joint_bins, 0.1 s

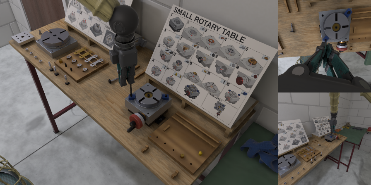R joints 132 -14 -48 109 -127 56 -40, 654 -483 1042, 0 0 -100, -45 -90 0, 4. Torso joints 655. Base. Camera 181 -946 1650, 53 45 -71, 65 -76 0

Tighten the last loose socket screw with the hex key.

130 130 130 128 126 126 144 0 128 128 128 128
